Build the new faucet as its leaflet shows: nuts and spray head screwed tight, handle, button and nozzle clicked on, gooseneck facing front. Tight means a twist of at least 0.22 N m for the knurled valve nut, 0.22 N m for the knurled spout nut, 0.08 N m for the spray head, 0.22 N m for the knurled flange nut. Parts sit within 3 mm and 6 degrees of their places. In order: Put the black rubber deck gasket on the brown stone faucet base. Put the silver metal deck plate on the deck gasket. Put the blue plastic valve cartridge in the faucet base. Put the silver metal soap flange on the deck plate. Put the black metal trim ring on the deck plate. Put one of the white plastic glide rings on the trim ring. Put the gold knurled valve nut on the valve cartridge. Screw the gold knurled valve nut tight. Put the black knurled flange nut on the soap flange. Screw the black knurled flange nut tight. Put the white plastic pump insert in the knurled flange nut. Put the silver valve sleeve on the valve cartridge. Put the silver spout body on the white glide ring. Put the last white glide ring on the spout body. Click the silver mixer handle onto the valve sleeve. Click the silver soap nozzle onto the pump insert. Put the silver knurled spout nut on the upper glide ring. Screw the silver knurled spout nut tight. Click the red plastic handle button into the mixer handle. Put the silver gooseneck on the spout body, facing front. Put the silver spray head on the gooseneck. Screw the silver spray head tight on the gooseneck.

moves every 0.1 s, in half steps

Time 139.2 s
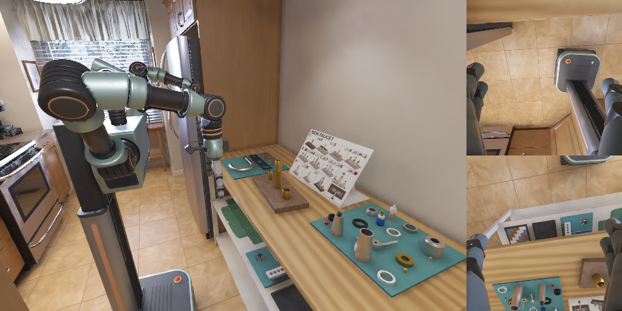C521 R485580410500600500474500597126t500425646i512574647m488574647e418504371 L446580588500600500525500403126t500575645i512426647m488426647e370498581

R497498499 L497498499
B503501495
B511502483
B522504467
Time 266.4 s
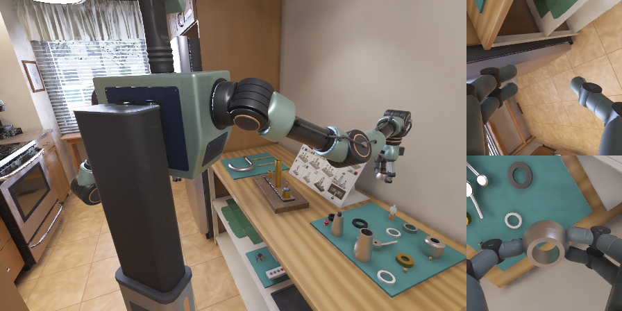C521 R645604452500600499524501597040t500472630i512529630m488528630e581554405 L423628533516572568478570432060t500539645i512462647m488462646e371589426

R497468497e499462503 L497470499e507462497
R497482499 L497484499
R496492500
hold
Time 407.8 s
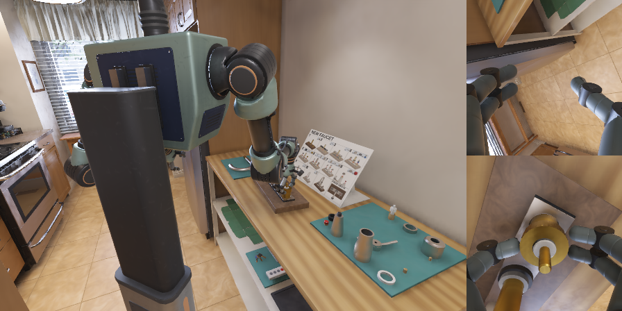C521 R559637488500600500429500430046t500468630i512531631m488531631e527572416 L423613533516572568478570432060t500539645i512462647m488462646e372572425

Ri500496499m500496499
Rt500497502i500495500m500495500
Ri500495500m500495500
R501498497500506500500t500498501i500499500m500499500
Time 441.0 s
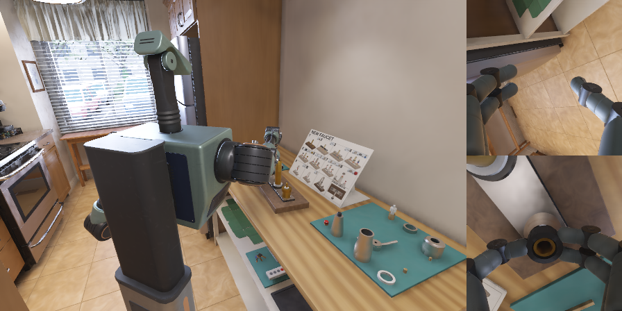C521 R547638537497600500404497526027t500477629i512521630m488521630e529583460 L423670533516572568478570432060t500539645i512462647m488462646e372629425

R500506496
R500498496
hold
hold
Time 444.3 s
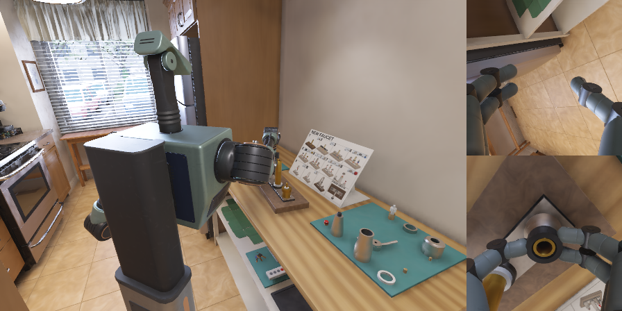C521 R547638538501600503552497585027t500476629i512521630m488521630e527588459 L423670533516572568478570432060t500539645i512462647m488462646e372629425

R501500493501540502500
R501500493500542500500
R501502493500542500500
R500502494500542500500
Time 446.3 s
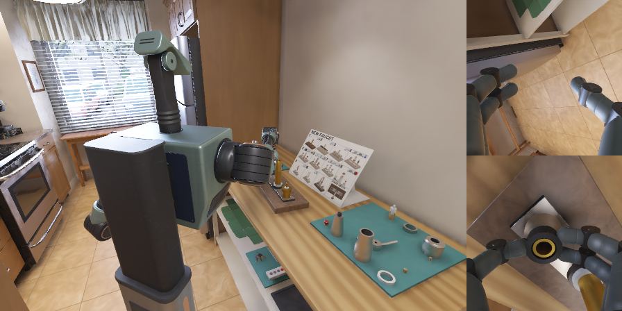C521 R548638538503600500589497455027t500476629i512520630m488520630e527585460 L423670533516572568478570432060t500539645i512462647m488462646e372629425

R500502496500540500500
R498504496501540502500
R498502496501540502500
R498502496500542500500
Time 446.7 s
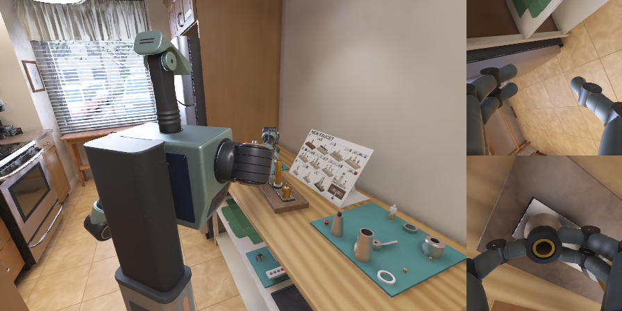C521 R548638538503600499573498431027t500476629i512520630m488520630e527584460 L423670533516572568478570432060t500539645i512462647m488462646e372629425

R498502496500542500500
R498502496500540500500
R498502496500540500500
R500502496500542500500
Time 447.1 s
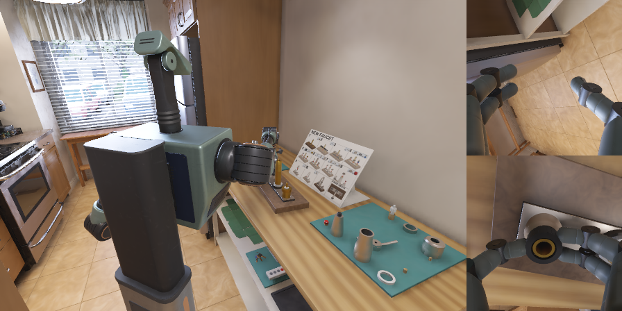C521 R548638537503600498550497413027t500476629i512520630m488520630e527583461 L423670533516572568478570432060t500539645i512462647m488462646e372629425

R500502496501542502500
R500502496501542502500
R501502497498540501500
R501502497498538501500
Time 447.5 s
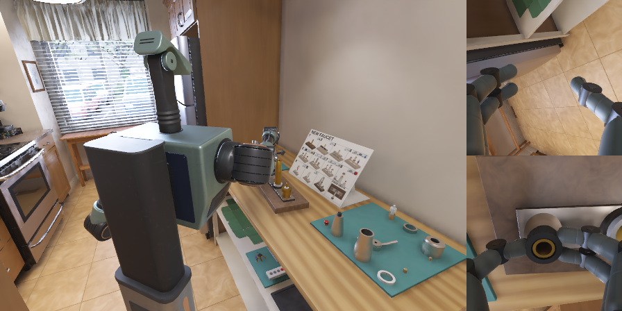C521 R548638537502600497522497403027t500476629i512520630m488520630e528581461 L423670533516572568478570432060t500539645i512462647m488462646e372629425

R501502497500526500500
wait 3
R501498497500500500500
hold
hold
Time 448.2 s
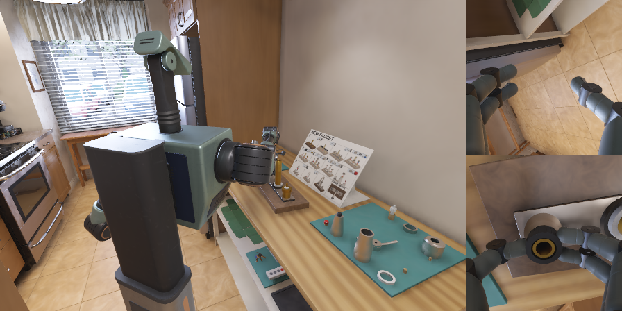C521 R548638537501600497514497401027t500476629i512520630m488520630e528581462 L423670533516572568478570432060t500539645i512462647m488462646e372629425

hold
Rt500504499i500496498m500495498
Rt500501500i500499500m500499500
Rt500499500i500501500m500501500
Rt500497500i500503500m500503500
Rt500496501i500504500m500504500
Rt500494500i500506500m500506500
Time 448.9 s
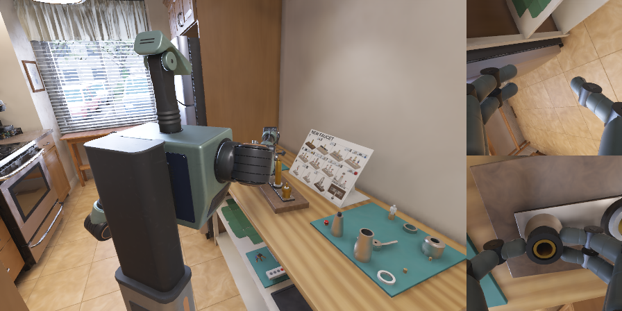C521 R548638538501600497514497401034t500473630i512524630m488524630e528581462 L423670533516572568478570432060t500539645i512462647m488462646e372629425

Rt500497500i500506500m500506500
Ri500504500m500504500
hold
hold
R498500496503500501500
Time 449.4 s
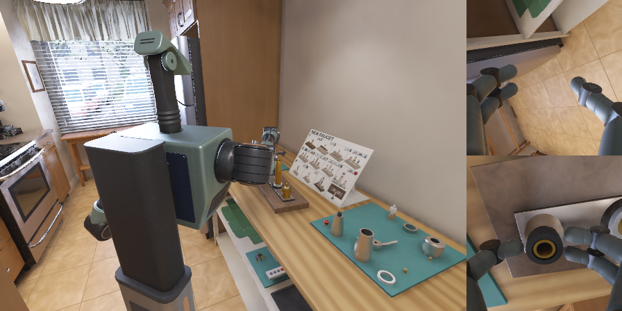C521 R548638538501600497514497401041t500470629i512528630m488528630e528581462 L423670533516572568478570432060t500539645i512462647m488462646e372629425

R498500496505500502500
R500500494506482504500
R500500494503442503500
R500500496501408502500
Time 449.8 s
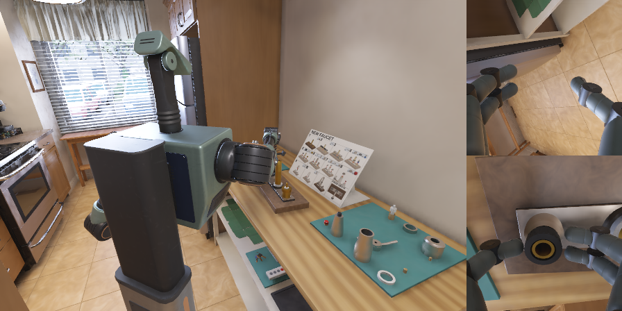C521 R548639537500600501531501405041t500470629i512528630m488528630e528585460 L423670533516572568478570432060t500539645i512462647m488462646e372629425

R499498498500394500500
R499498498500394500500
R498498496500390500500
R500498496500390500500
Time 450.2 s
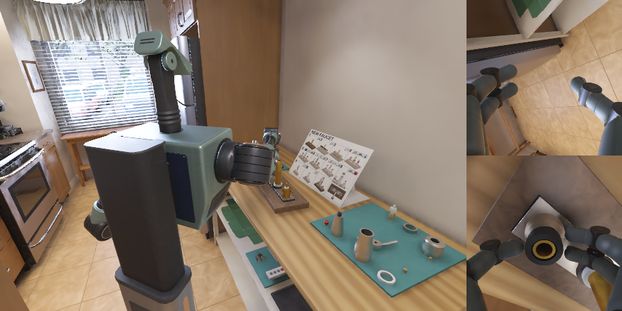C521 R547639538499600500589500454041t500470629i512528630m488528630e528585460 L423670533516572568478570432060t500539645i512462647m488462646e372629425

R500498496500392500500
R500498496500394500500
R501496497500392500500
R501496497500390500500
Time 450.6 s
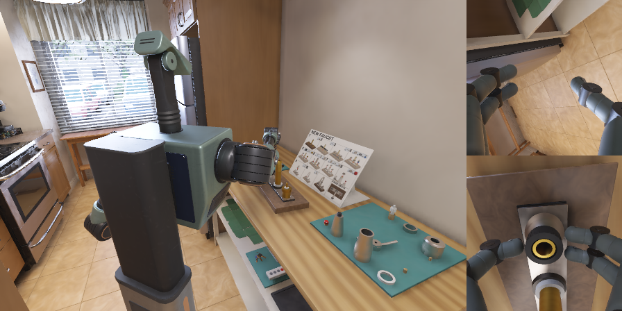C521 R548639537500600499595500530041t500470629i512528630m488528630e528584460 L423670533516572568478570432060t500539645i512462647m488462646e372629425

R501496497501394502500
R500496496501392502500
R500498496500392500500
R498498496500392500500
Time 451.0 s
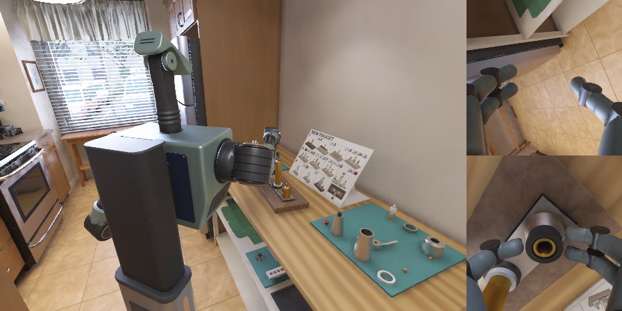C521 R548639537500600499555501583041t500470629i512528630m488528630e528584460 L423670533516572568478570432060t500539645i512462647m488462646e372629425

R499498498500392500500
R501498497500392500500
R500498496500390500500
R500498496500394500500
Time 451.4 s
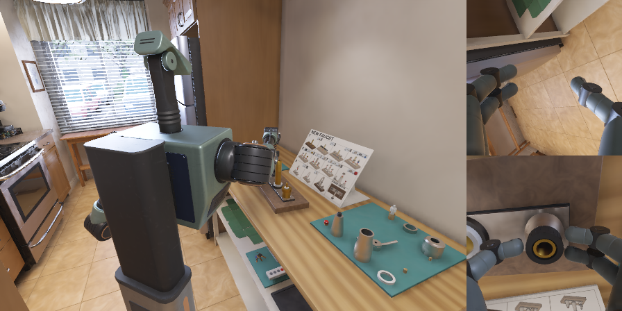C521 R548639537501600499471501596041t500470629i512528630m488528630e528584460 L423670533516572568478570432060t500539645i512462647m488462646e372629425

R500498496500394500500
R499498498500392500500
R499498498500388500500
R499498498500406500500
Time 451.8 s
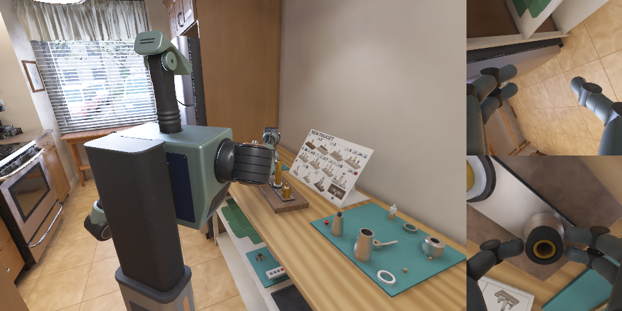C521 R547639538501600500412501547041t500470629i512528630m488528630e528584460 L423670533516572568478570432060t500539645i512462647m488462646e372629425

R500498496500450500500
hold
hold
R500498496500500500500t500505500i500498500m500498500
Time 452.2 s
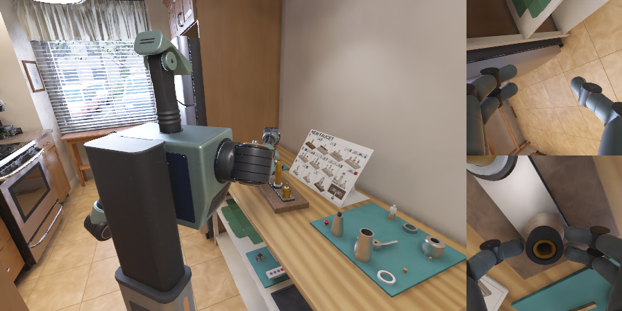C521 R547639537501600500404501527041t500470629i512528630m488528630e528584460 L423670533516572568478570432060t500539645i512462647m488462646e372629425

Rt500507500i500495500m500495500
hold
Ri500495500m500495500
Rt500497500i500495500m500495500
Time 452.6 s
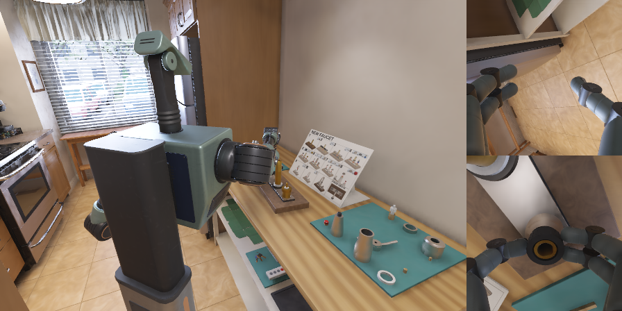C521 R548639537501600500404501526031t500476630i512524630m488524630e528584460 L423670533516572568478570432060t500539645i512462647m488462646e372629425

Ri500495500m500495500
R499498498501502502500t500498500i500499500m500499500
R501498497500536500500t500503499i500498499m500498499
R503498497500578500500t500507497i500496498m500497498
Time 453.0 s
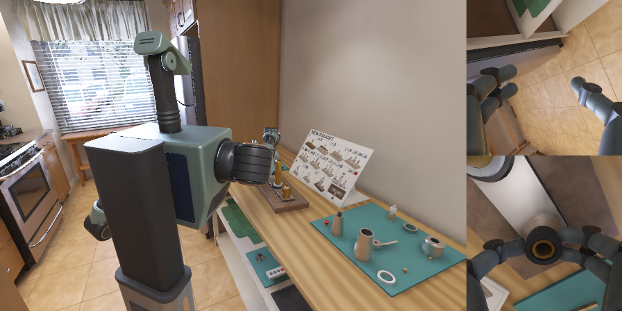C521 R547639537501600500406501535031t500474630i512521630m488521631e528584460 L423670533516572568478570432060t500539645i512462647m488462646e372629425

R501498497502602499500i500496498
R502496495502606499500
R500496496500608500500t500505498i500496498m500496498
R501496497500608500500t500506498i500495498m500495498
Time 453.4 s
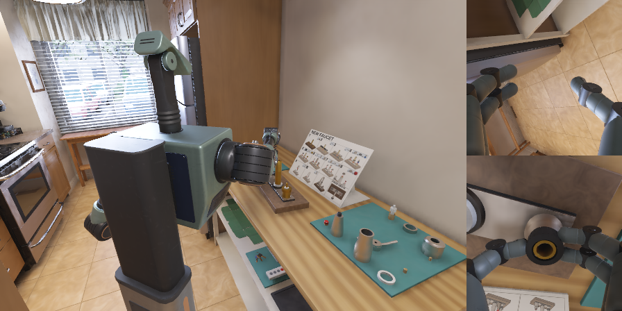C521 R547639538501600499455501590028t500476629i512521630m488521630e528585460 L423671533516572568478570432060t500539645i512462647m488462646e372629425

R501496497500608500500t500505498m500496498
R500496496500610500500i500496499m500497499
R501496497500610500500t500504499
R501496497502608499500t500505498i500496498
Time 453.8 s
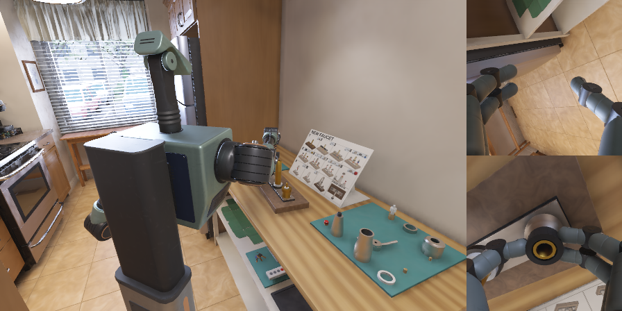C521 R547639538500600499531501595028t500476629i512521630m488521630e528583461 L423670533516572568478570432060t500539645i512462647m488462646e372629425

R500496496502610499500t500504498
R500498496500608500500t500506497m500496498
R501498497500608500500i500495498
R503498497500608500500t500507497m500495498
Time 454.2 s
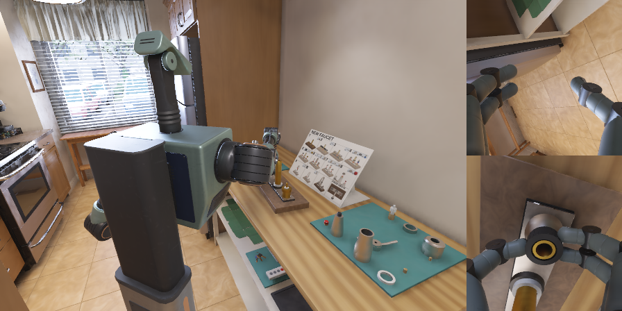C521 R547639538500600499589501545028t500476629i512521630m488521630e528584460 L423670533516572568478570432060t500539645i512462647m488462646e372629425

R500498496502608499500t500509497i500492498m500493498
R500498496502608499500
R500498496500610500500
R500498496501608502500
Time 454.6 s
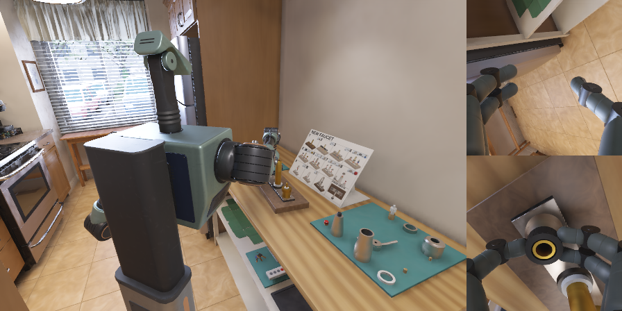C521 R548639538500600500595500469027t500476629i512520631m488520630e528585460 L423670533516572568478570432060t500539645i512462647m488462646e372629425

R500498496500608500500
R502498495500608500500
R500498496500608500500
R500498496500608500500t500508497i500494497m500495498
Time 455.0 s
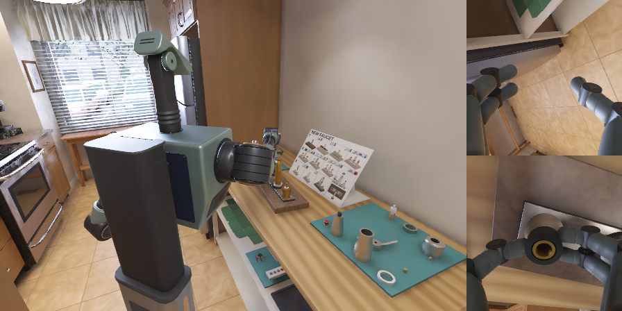C521 R548639538499600500545501411027t500476629i512520631m488520630e528585460 L423670533516572568478570432060t500539645i512462647m488462646e372629425

R500498496500572500500t500509496i500493496m500494497
R500498496500532500500t500508497i500494497m500495498
Rt500506498i500495498m500496499
hold
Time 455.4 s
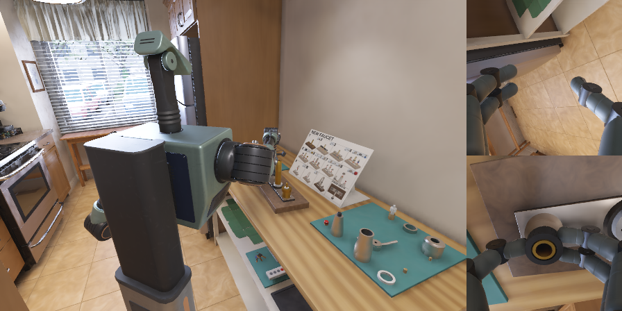C521 R548639537500600500515500401028t500476630i512521631m488520631e528585460 L423670533516572568478570432060t500539645i512462647m488462646e372629425

Rt500505498i500496498m500497499
Rt500502499i500498499m500498499
Rt500499500i500501500m500500499
Rt500498500i500502500m500502500
Rt500497500i500503500m500503500
Rt500496500i500504500m500504500
Rt500495501i500506500m500507500
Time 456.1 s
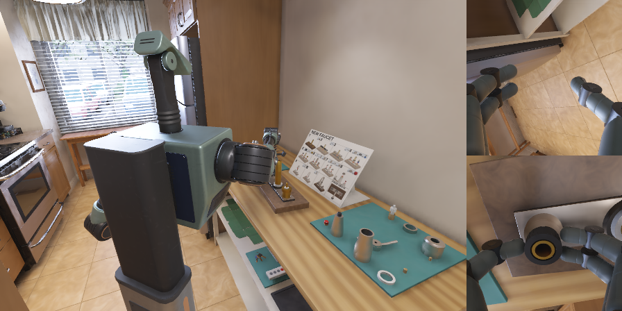C521 R548639537500600500515500401035t500471630i512524631m488523630e528585460 L423670533516572568478570432060t500539645i512462647m488462646e372629425

Rt500497500
Rt500499500
Rt500501499
hold
Rt500501500
R501498497500498500500
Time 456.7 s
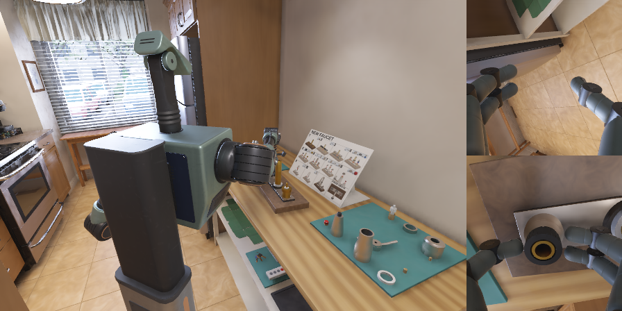C521 R548639537500600500515500401041t500470629i512528631m488528631e528585460 L423670533516572568478570432060t500539645i512462647m488462646e372629425

R501498497500466500500
R500498496500424500500
R500498496501398502500
R500498496501392502500
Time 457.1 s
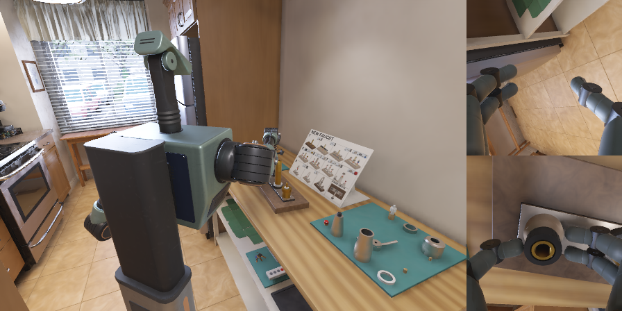C521 R548639537499600500557500418041t500470630i512528631m488528631e528585460 L423670533516572568478570432060t500539645i512462647m488462646e372629425

R501496497502392499500
R501498497502392499500
R498498496500392500500
R498498496500390500500
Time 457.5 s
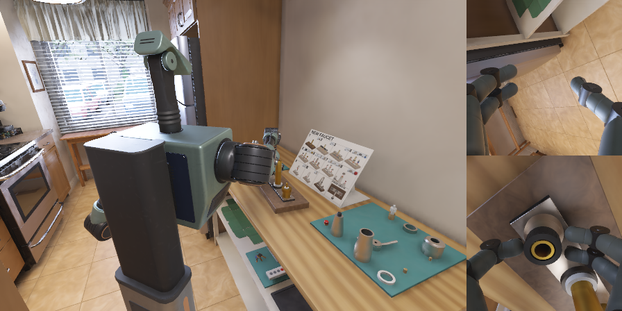C521 R548639537499600500598501481041t500470630i512528631m488528631e528585460 L423670533516572568478570432060t500539645i512462647m488462646e372629425

R498498496500390500500
R500498496500392500500
R501498497500394500500
R499498498500392500500
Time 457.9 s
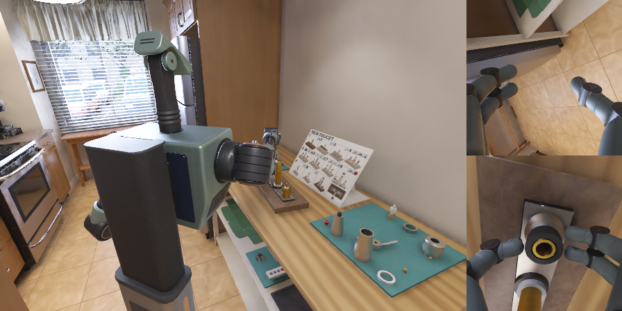C521 R548639537500600499583501555041t500470630i512528631m488528631e528585460 L423670533516572568478570432060t500539645i512462647m488462646e372629425

R498498496500390500500
R500498496500392500500
R500498496500390500500
R501498497500392500500
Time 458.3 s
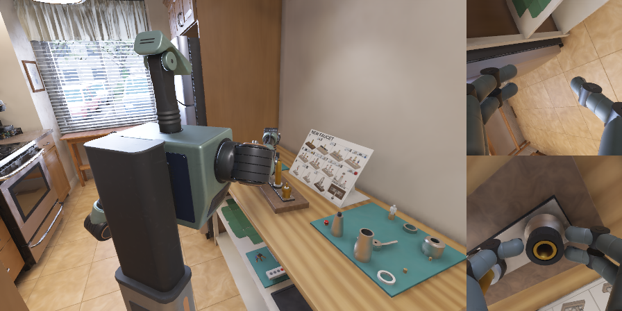C521 R547639537501600499519501598041t500470630i512528631m488528631e528585460 L423670533516572568478570432060t500539645i512462647m488462646e372629425

R499498498500394500500
R498498496500392500500
R500496496500390500500
R500498496500392500500
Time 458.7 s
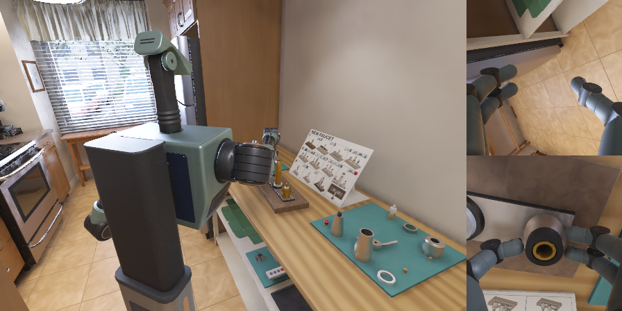C521 R547639537501600500446501584041t500470630i512528631m488528631e528585460 L423670533516572568478570432060t500539645i512462647m488462646e372629425

R501498497500390500500
R501498497500394500500
R501496497500428500500
R498496496500470500500
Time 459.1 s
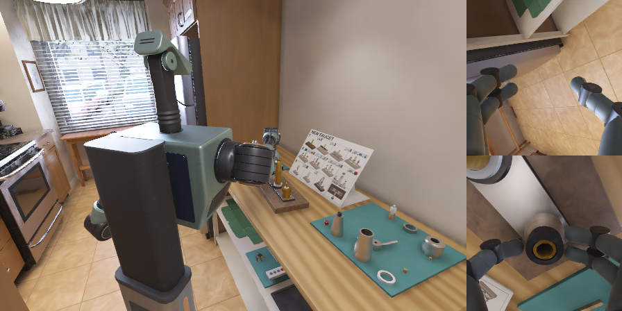C521 R548639538501600500405501533041t500470630i512528631m488528631e528585460 L423670533516572568478570432060t500539645i512462647m488462646e372629425

hold
hold
Rt500503500i500497500m500498500
Rt500505500i500495500m500495500
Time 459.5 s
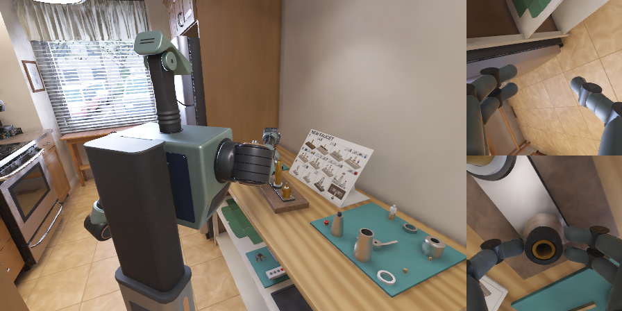C521 R547639538501600500404501526039t500472630i512527631m488528631e528585460 L423670533516572568478570432060t500539645i512462647m488462646e372629425

Rt500505500i500495500
Ri500495500m500495500
Rt500498500i500495500m500495500
Ri500495500m500495500
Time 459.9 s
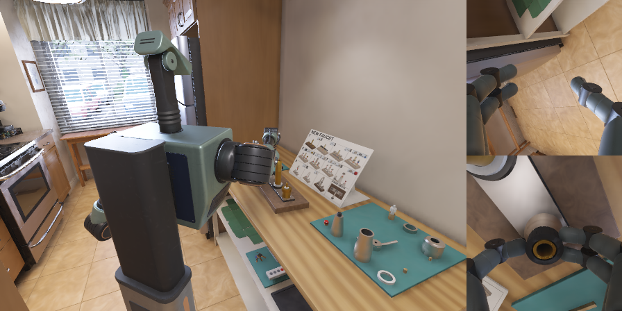C521 R547639537501600500404501527031t500474630i512522631m488523631e528585460 L423670533516572568478570432060t500539645i512462647m488462646e372629425

Ri500498500m500495500
Rt500503499i500499499m500499499
Rt500507498i500497498m500497498
Rt500510496i500494497m500495497
R503498497500502500500m500494497
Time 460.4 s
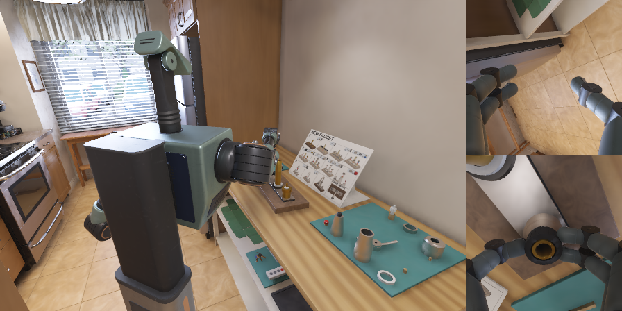C521 R547639538501600500404501527029t500474629i512520630m488520630e528585460 L423670533516572568478570432060t500539645i512462647m488462646e372629425

R500498496500534500500t500509497i500492497m500492497
R500498496500576500500t500507498m500493498
R500498496500602500500t500505498i500494498m500494498
R500498496500608500500t500506498
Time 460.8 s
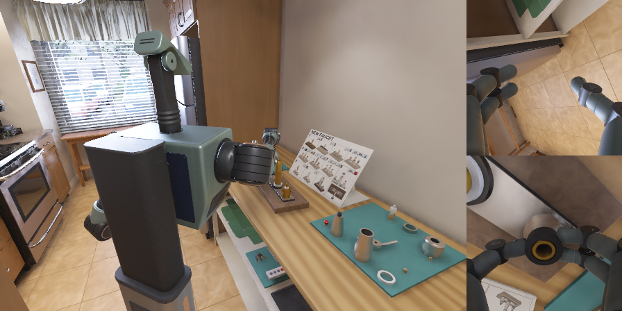C521 R547639538501600500419501558028t500475629i512520630m488520630e528584460 L423670533516572568478570432060t500539645i512462647m488462646e372629425

R500498496500608500500i500494498m500493498
R500498496500610500500t500508497i500493497m500492497
R500498496500610500500
R500498496502608499500
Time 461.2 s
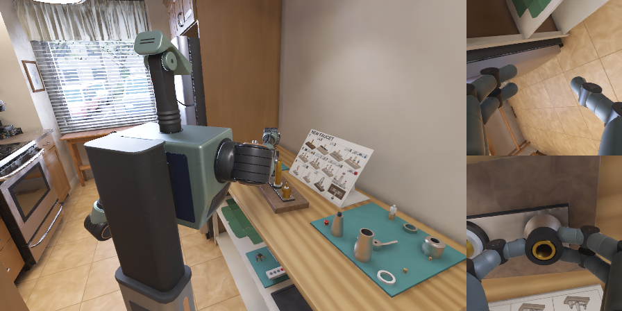C521 R547639538501600499484501599028t500475629i512520630m488520630e528584461 L423670533516572568478570432060t500539645i512462647m488462646e372629425

R500498496502606499500i500492497
R500498496500608500500t500507497i500493497m500493497
R500498496501608502500t500508497i500492497m500492497
R500498496502608499500
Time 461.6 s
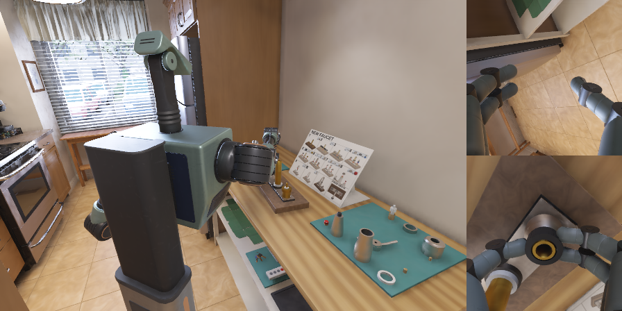C521 R547639538500600499566501576028t500475629i512520630m488520630e528584460 L423670533516572568478570432060t500539645i512462647m488462646e372629425

R500498496500608500500
R500498496500608500500
R500498496500608500500
R500498496502610499500
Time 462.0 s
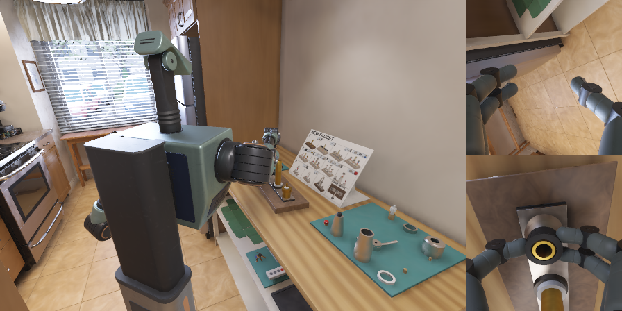C521 R548639538499600499600501508027t500475629i512520630m488520630e528584460 L423670533516572568478570432060t500539645i512462647m488462646e372629425

R500498496502610499500
R500498496500610500500t500507497i500493498m500493497
R500498496500610500500i500494498m500494498
R500498496500610500500m500493498
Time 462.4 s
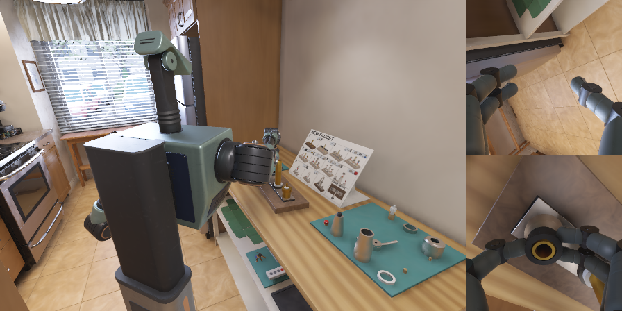C521 R548639538499600500582501443027t500475629i512519630m488520630e528584460 L423670533516572568478570432060t500539645i512462647m488462646e372629425

R500498496500608500500t500509496i500493497m500492497
R500498496500606500500t500508497i500494497m500493497
R500498496500574500500t500509496i500493497
R498498496500532500500t500508497
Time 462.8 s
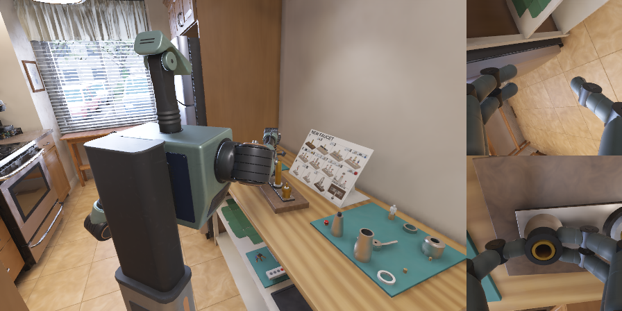C521 R548639537499600500518500402027t500475629i512519630m488520631e528585460 L423670533516572568478570432060t500539645i512462647m488462646e372629425

R501498497500508500500t500506498i500495498m500495498
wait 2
Rt500505498i500496498m500495498
Rt500502499i500498499m500498499
Rt500499500i500501500m500501500
Rt500498500i500502500m500502500
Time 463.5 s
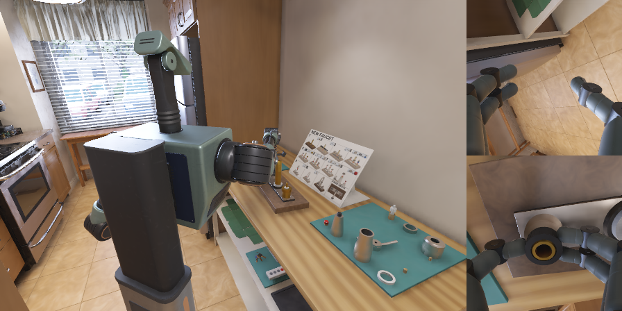C521 R548639537499600500514500401030t500474629i512521631m488521631e528584460 L423670533516572568478570432060t500539645i512462647m488462646e372629425

Rt500497500i500503500m500503500
Rt500496500i500504500m500504500
R498498496t500495500i500507500m500507500
Rt500498500m500505500
